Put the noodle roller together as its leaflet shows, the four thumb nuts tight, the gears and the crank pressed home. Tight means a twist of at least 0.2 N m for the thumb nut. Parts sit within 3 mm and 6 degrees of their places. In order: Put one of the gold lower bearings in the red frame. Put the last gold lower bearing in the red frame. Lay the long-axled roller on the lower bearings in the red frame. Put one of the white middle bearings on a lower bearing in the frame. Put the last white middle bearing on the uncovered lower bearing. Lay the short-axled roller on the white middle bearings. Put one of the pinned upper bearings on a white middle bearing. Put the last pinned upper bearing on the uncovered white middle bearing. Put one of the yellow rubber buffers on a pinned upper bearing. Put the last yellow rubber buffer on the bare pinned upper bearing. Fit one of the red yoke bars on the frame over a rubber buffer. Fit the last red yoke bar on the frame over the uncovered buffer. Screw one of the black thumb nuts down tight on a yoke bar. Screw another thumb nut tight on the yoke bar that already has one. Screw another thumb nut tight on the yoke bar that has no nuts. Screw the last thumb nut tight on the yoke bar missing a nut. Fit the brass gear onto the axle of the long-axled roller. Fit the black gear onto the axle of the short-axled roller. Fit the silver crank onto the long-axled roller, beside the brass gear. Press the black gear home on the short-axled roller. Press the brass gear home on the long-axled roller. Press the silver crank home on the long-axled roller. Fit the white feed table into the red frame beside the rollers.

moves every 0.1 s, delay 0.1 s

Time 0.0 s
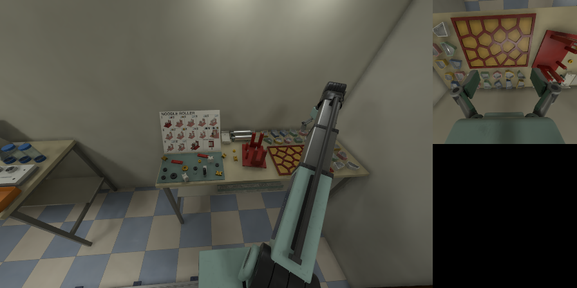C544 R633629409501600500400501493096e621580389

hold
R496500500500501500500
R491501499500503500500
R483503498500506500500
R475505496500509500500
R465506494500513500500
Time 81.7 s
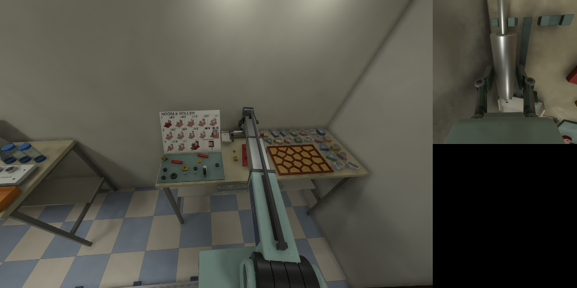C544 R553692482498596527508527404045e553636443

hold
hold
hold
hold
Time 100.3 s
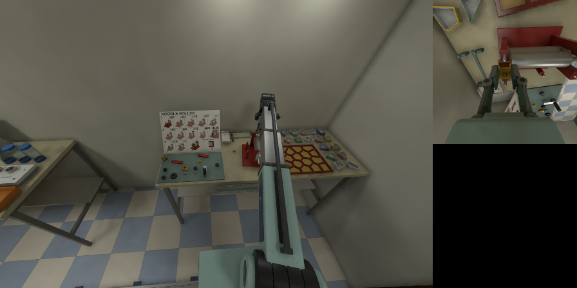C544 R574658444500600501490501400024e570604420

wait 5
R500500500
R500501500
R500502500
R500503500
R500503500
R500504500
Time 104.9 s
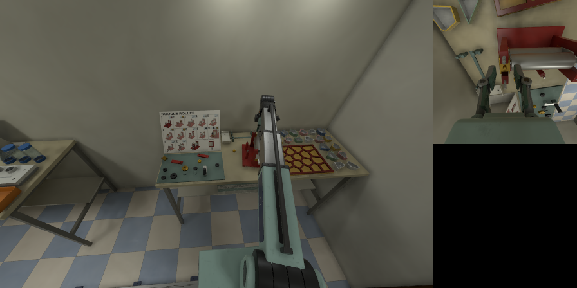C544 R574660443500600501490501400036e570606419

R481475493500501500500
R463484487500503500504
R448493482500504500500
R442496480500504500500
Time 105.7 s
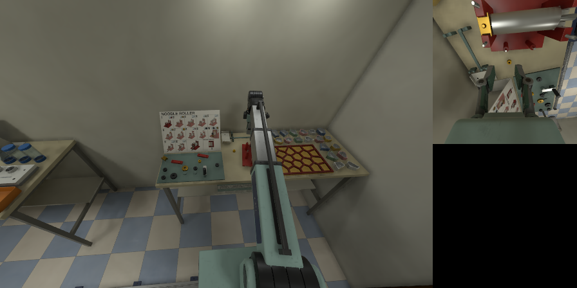C544 R551651436501600501485501401040e550599412

R437508489500506501500
R438508489500506501500
R438508488500506500500
R438508488500506500500
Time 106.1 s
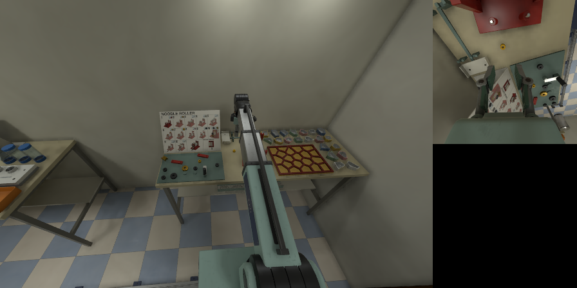C544 R531654433500600501478501402040e533601408

R437509488500505500500
R436510488500506501500
R436511487500506501500
R436511487500506501500
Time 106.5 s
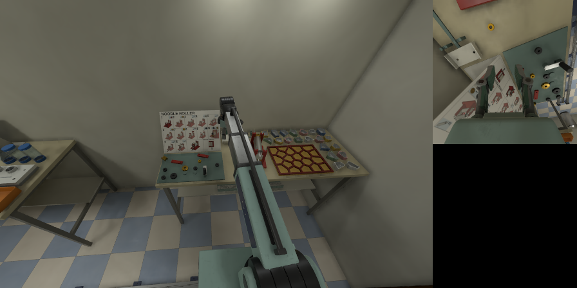C544 R509657428501600501471502404040e512604404

R437511486500506500500
R437510487500505500500
R436509488500506500500
R435509488500506501500
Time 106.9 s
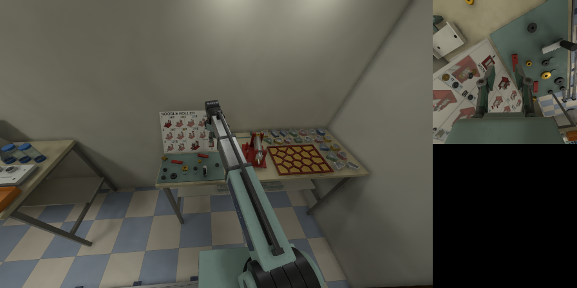C544 R492660425501600501466502406040e499606401

R435509488500506501500
R437508488500506501500
R438508488500506500500
R439507488500506500500
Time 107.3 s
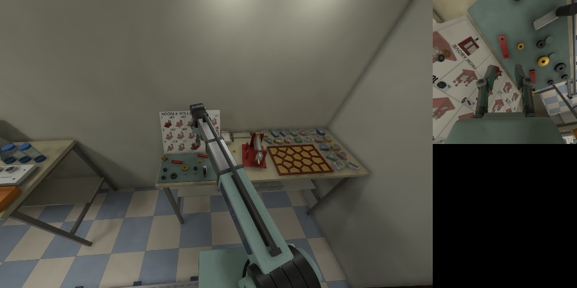C544 R470663420501600502459502409040e478609397

R438508489500506500500
R437508490500505500500
R437508489500506501500
R437509488500505501500
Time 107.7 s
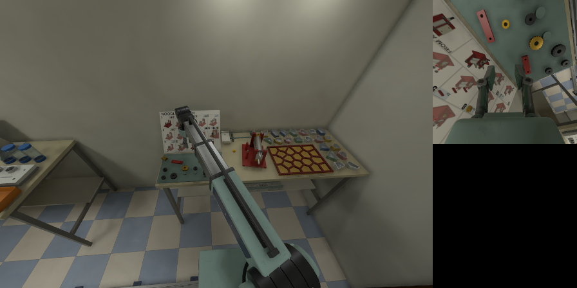C544 R450666417501600502454502411040e460611395

R438512490500505501500
R439516493499504500500
R441522498499503500500
R444527501
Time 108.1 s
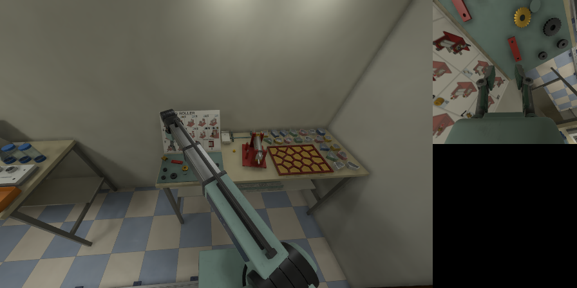C544 R433669414501600502449502414040e447614394

R447530503
R451530503
R463527502
R475523501
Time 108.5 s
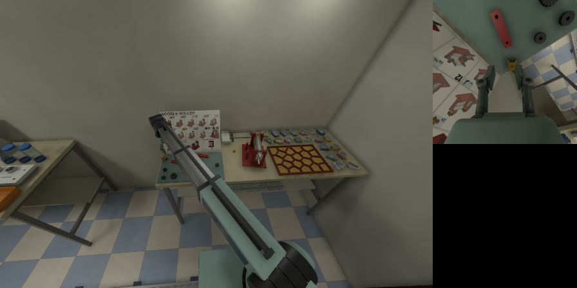C544 R416677415501600501448501415040e432621395

R487518501
R493513501
hold
R498504500
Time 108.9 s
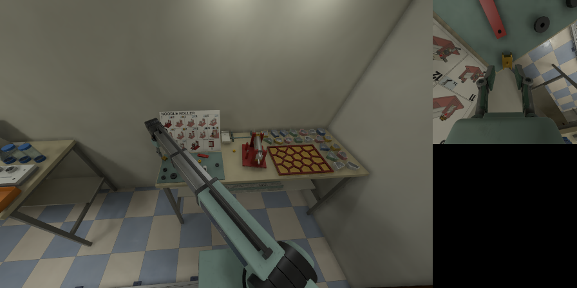C544 R410684415501600501448501415040e425627396

hold
hold
hold
hold
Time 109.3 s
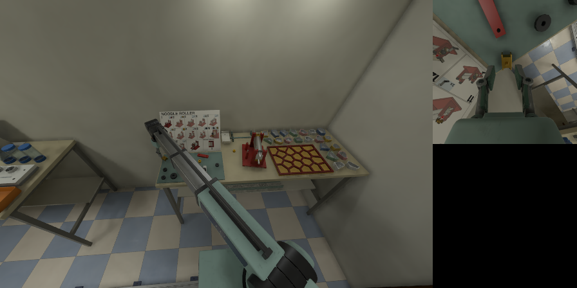C544 R409685415501600501448501415040e425628396

hold
R500504499
R499508498
R498514497
R497519497
R498521498
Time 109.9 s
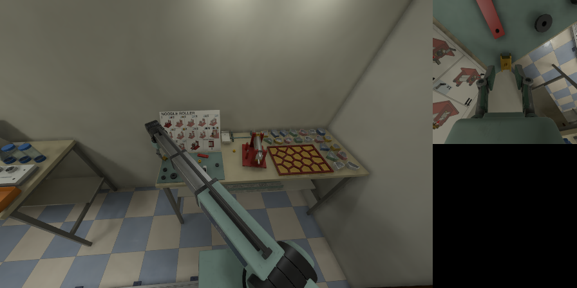C544 R409688414501600501448501415040e425631395

R499521499
R500517500
R499514500
hold
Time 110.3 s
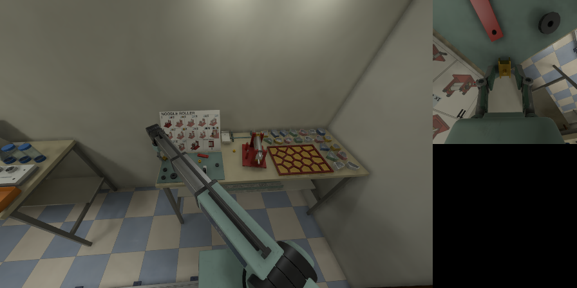C544 R409694414501600501448501415040e425635395

hold
R500501500
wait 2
R500500500500499500474
hold
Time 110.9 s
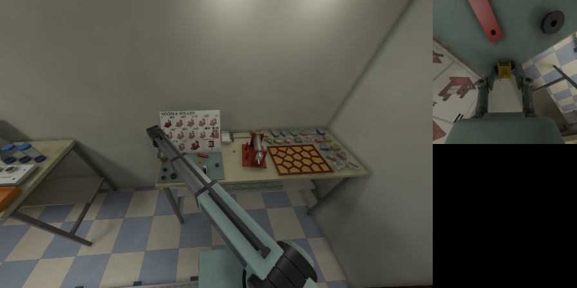C544 R408695414501600501448501415040e425637395

hold
hold
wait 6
R500493500
R501486500
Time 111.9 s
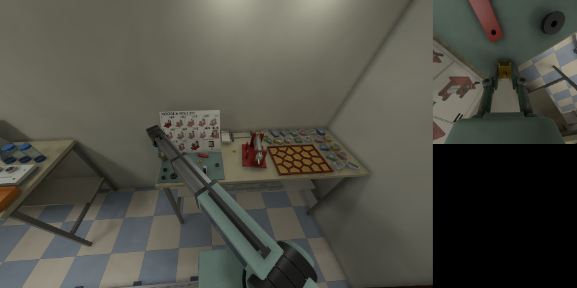C544 R408695414501600501449501414024e425637395

R501474500
R504466499
R516463497500499500500
R531463495500497500500
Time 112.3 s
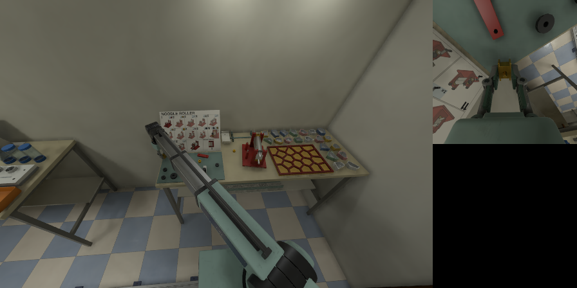C544 R409688414501600501449501414024e425631395

R546465493500496500500
R554466493500495500500
R558467492500495500500
R559469493500495500500
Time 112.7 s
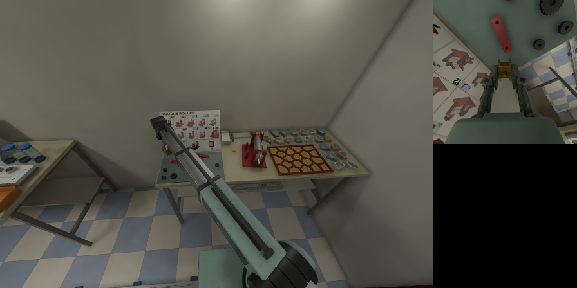C544 R425675412500600501453501412024e440619392

R560473493500495500500
R561479494500494500500
R563483494500494499500
R564486495500494499500
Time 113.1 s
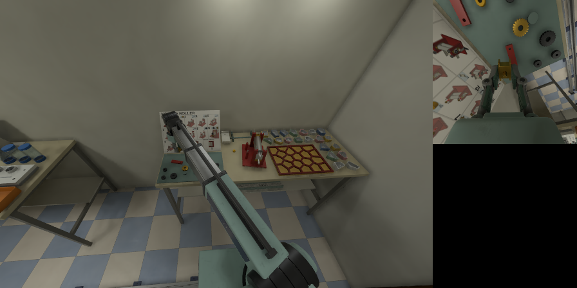C544 R441668410500600501458501409024e453614390

R564486495500494499500
R564485496500494500500
R565486495500494500500
R565487494500494500500
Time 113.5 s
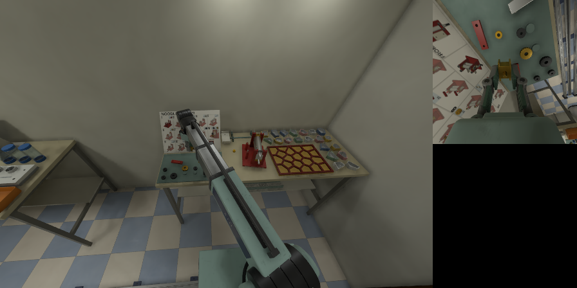C544 R461664409500600501464501407024e471610387

R565489494500494500500
R564488495500494499500
R565488496500494499500
R565487496500494499500
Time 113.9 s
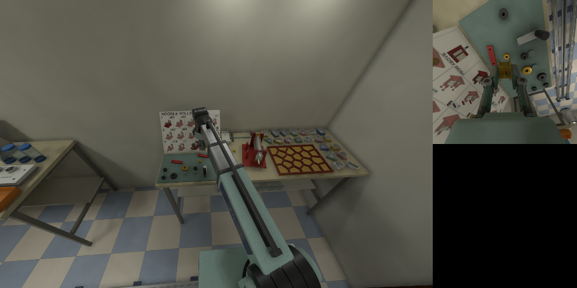C544 R481660407500600501470501405024e489607385

R565487496500494500500
R564486496500494500500
R564486496500494500500
R565487496500494499500
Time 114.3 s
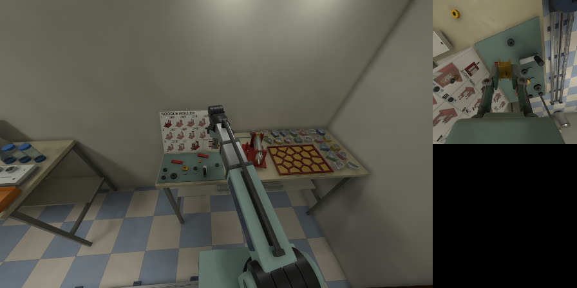C544 R502656406500600501476501403024e506604383

R565488496500494499500
R565488496500494499500
R565489495500494499500
R565491493500495500500
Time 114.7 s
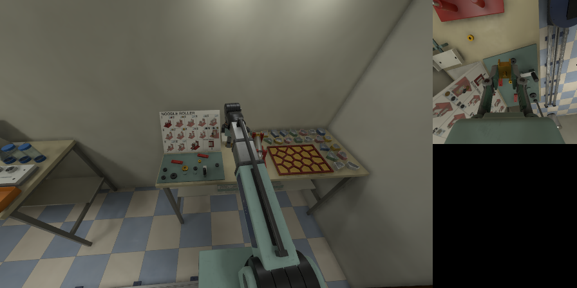C544 R522652405500600501483501402024e523601381

R565494492500496500500
R564496492500497500500
R564497492500497499500
R564498493500497499500
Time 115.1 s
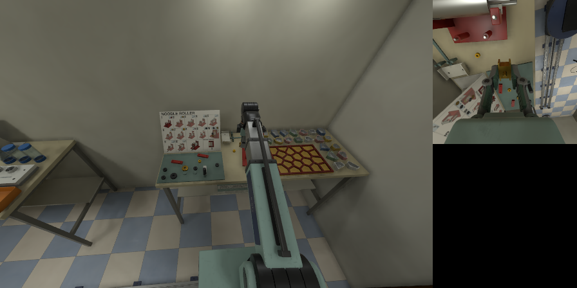C544 R542650403499600501487501401024e540599379

R564499495
R562502498500498499500
R550508500
R535515502
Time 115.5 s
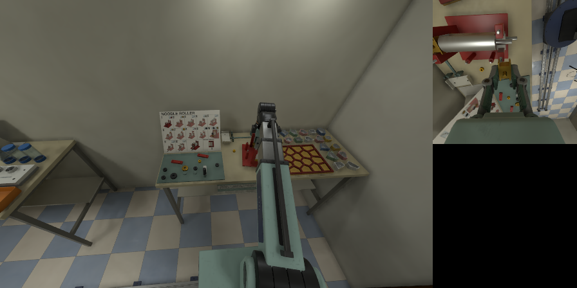C544 R562650402500600501490501401024e557599378

R519518502
R509518502
R504514501
R501511500
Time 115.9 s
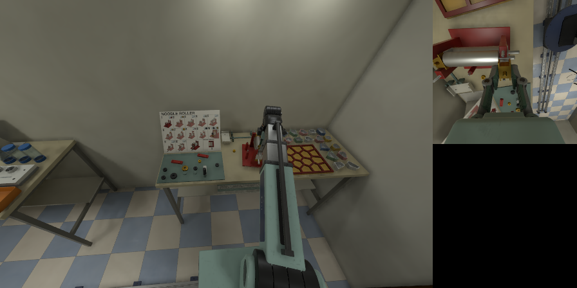C544 R569656402500600501490501400024e564603378

R500507500
hold
hold
hold
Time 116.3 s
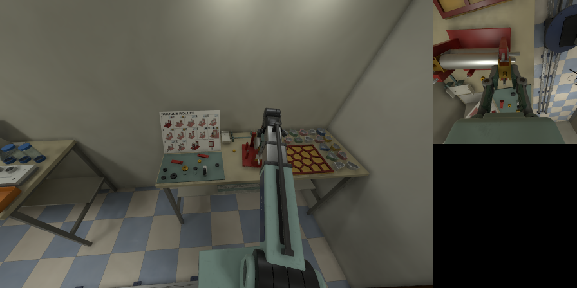C544 R569658402501600501490501400024e564605378

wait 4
R500500500
hold
R500501501
R500501502
R500501502
R500502502
R500503501
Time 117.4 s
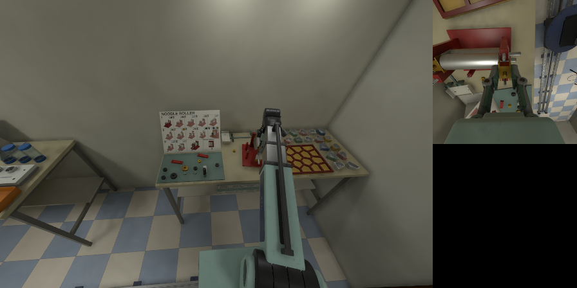C544 R569658403501600501490501400024e564605379

R500503500
R500504500
R500504500
R500505500
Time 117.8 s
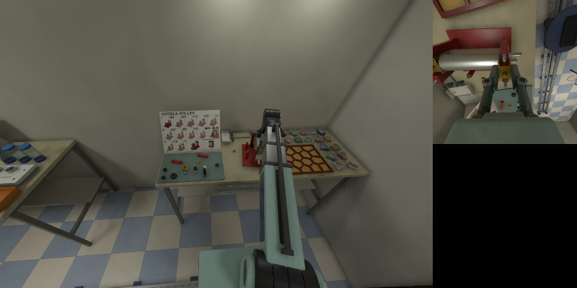C544 R569660403501600501490501400024e564606379

R500507500
R500508500
R500508500
R501506500
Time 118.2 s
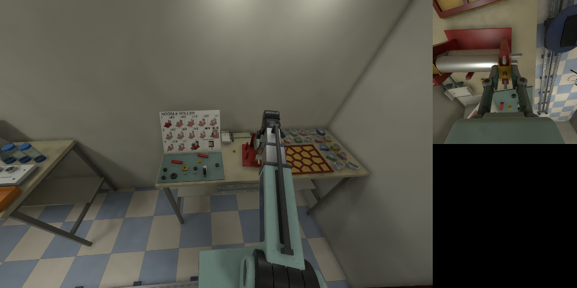C544 R569662403501600501490501400024e564608379

R500504500
R500503500
hold
hold
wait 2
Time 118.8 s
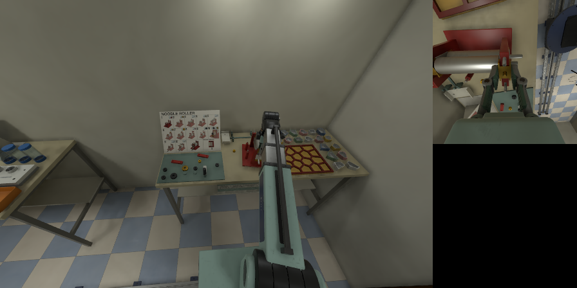C544 R569663403501600501490502401024e564609379

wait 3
R500501500
hold
R500500500
hold
hold
R500501500500500501515
R500501500500500500512
hold
R500500500500500500500
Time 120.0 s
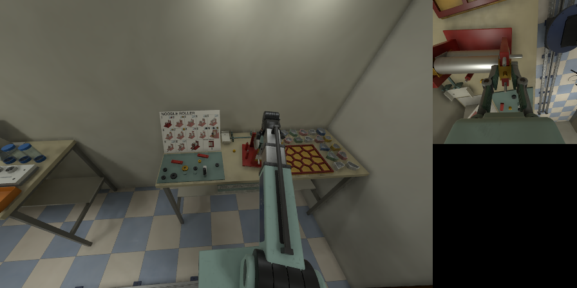C544 R569663403500600501490501401038e564609379

hold
hold
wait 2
R500496500
R500492500
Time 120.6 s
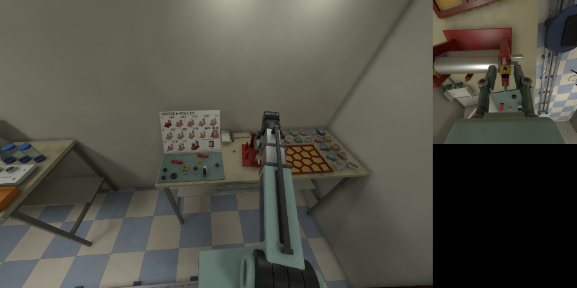C544 R569663403500600501490501401036e565609379

R500486500
R499481500
R498476501
R493474503500502500500
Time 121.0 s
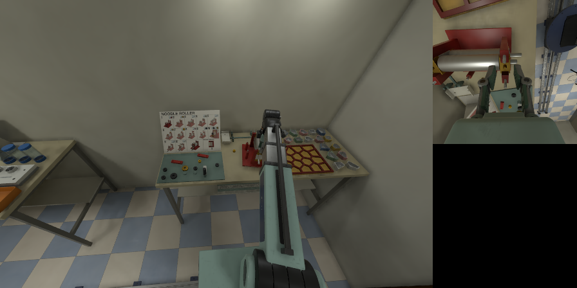C544 R569660403500600501490501401036e564606379

R480479511500505500500
R465487520500509500500
R455497528500512500500
R452505533500514500500
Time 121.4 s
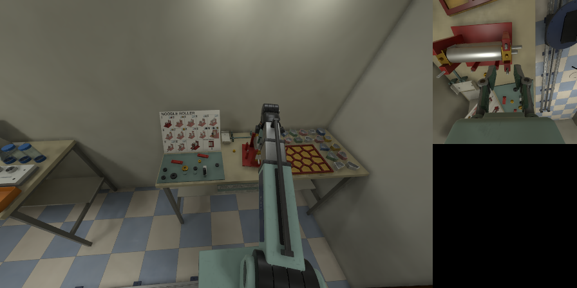C544 R562652407500600501484502401036e557600384

R456514536500516500500
R460521539500516500500
R463526541500517501500
R465529542500516501500
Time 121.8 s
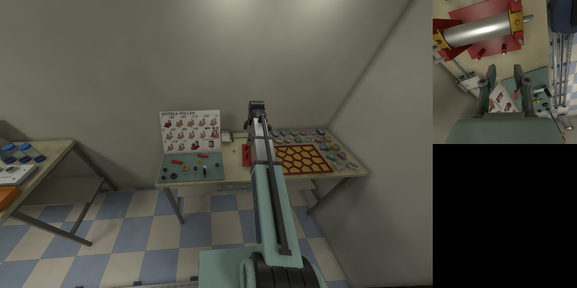C544 R550655416501600501470501405036e549603392

R466530541500516501500
R468532538500515500500
R475539530500511500500
R483547522
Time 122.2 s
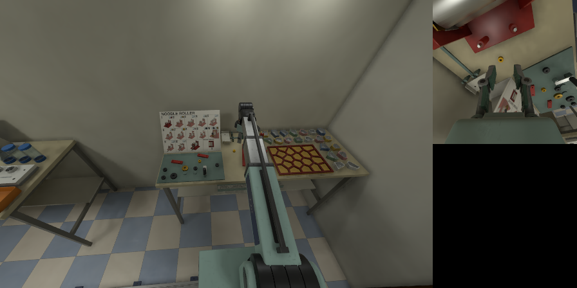C544 R539665429501600501454501411036e540610405

R490551514
R493549510
R495540506
R498530502
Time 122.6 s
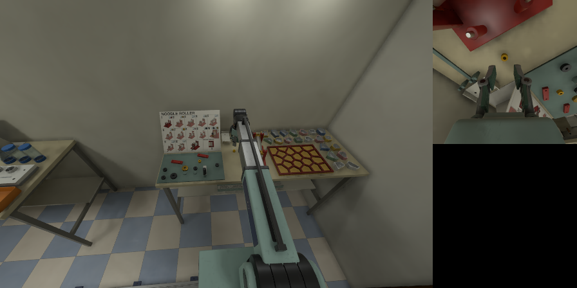C544 R534680435501600500449501414036e536623410

R499520500
R500514499501500500500
hold
R500504499
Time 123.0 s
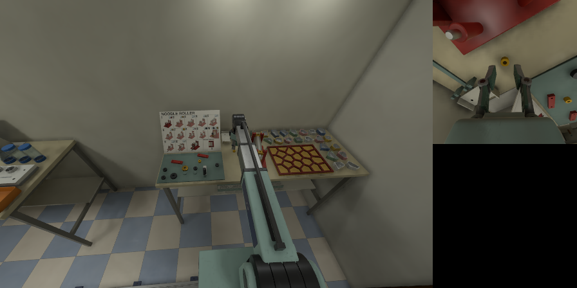C544 R534688435501600501450501414036e535630411

hold
hold
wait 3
R500503501
R499507501
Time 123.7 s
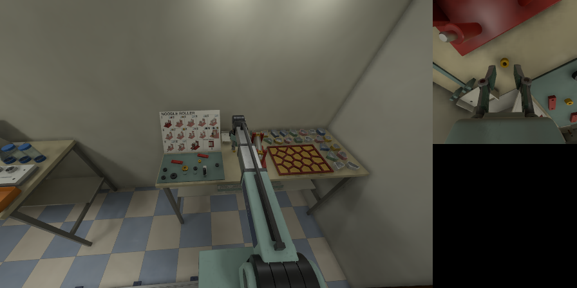C544 R534689435501600501449502414036e535631410

R498513501
R498517501
R498519501
R499519501
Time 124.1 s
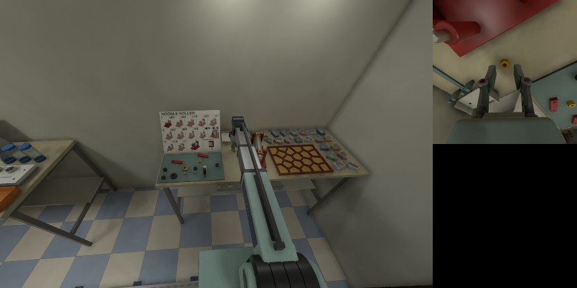C544 R533692435501600501450502414036e535634411

R500516501
R500513501
hold
hold
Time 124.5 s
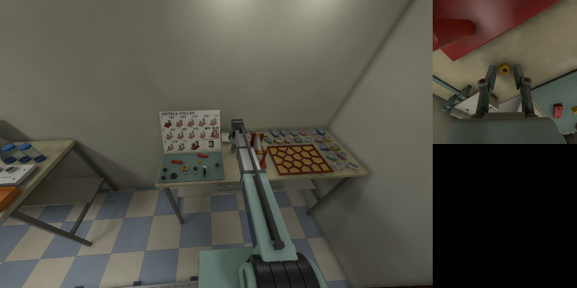C544 R533697436501600501450502414036e534639411

hold
hold
R501500500500500500475
hold
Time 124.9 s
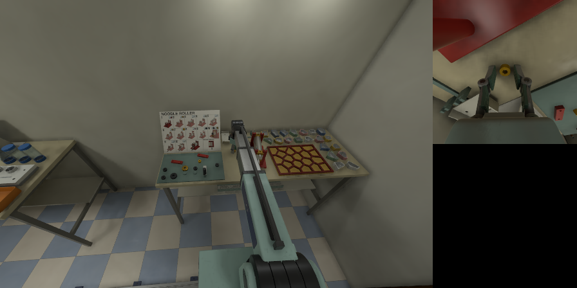C544 R533698436501600501450502414035e534639411

hold
R500500500
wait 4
R500493500
R500485500
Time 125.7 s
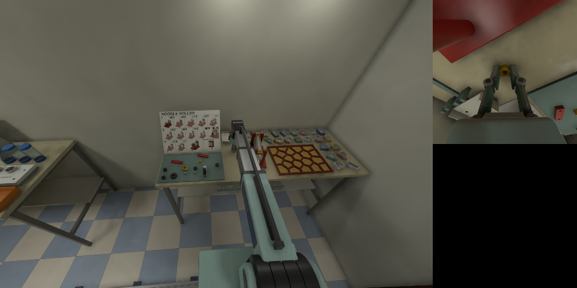C544 R533698436501600501450502414020e535639411

R500473500
R500464500
R500452500
R501443501500499500500
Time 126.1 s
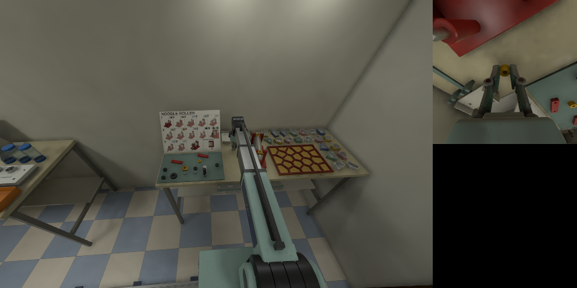C544 R533690436501600501450502414020e535633411

R507438502500495500500
R515439504500490500500
R525442505499484500500
R533447506499480500500
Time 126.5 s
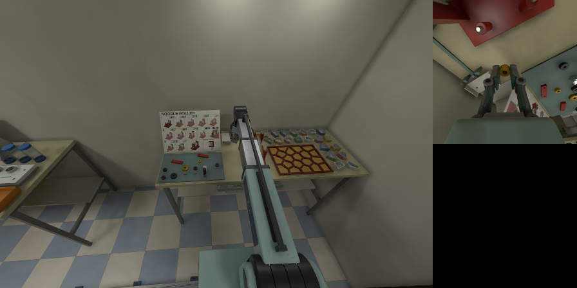C544 R536671436501600502455502411020e536618411

R542454507499479500500
R550463508500480500500
R556471509500482500500
R560478510500485500500
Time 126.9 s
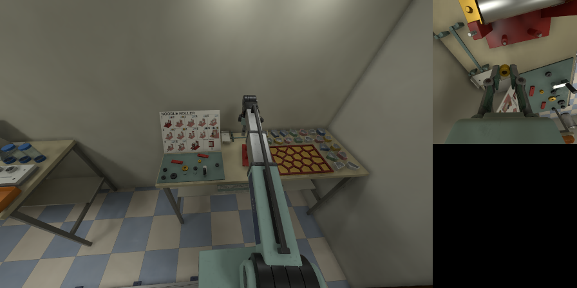C544 R551656439500600501477501403020e550603415

R562486512500488500500
R560494513500491499500
R547505510500494499500
R531514506
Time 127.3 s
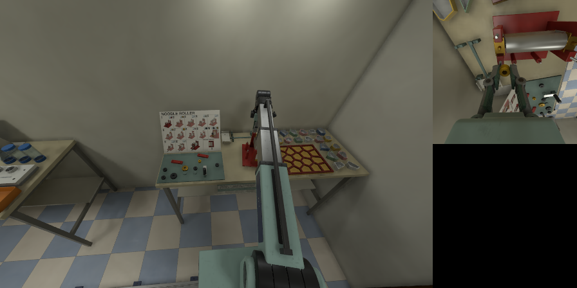C544 R567653442500600501488501401020e563600418

R515518503
R505518501
R501515501
R500512500
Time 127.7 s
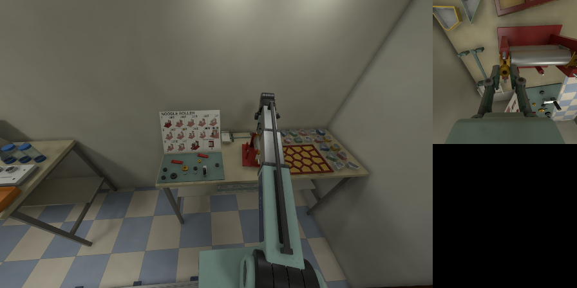C544 R573658444500600501490501401020e569603420

hold
hold
hold
hold
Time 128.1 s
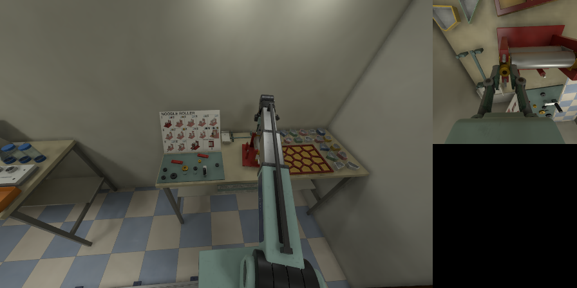C544 R573660444501600501490501401020e569606420

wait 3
R500501500
hold
R500502499
R500502499
R500503499
R500503500
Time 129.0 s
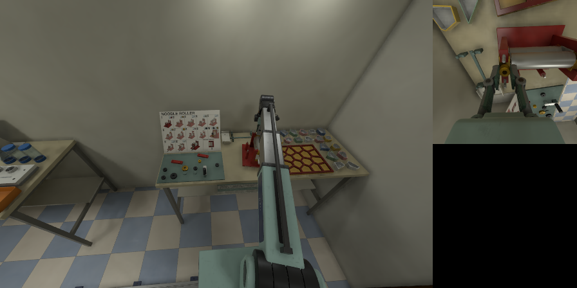C544 R573661443501600501490501401020e569606419

R500504500
R500504500
R501504499
R501504499
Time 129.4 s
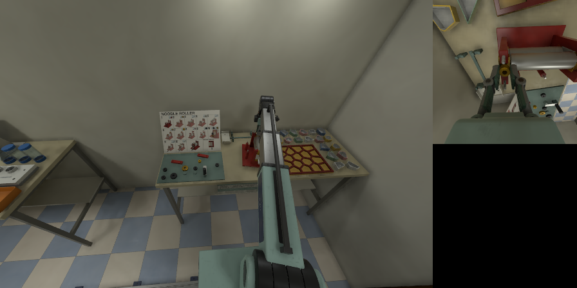C544 R573662443501600501490501401020e569608419

R501505499
R501506500
R500505500
hold
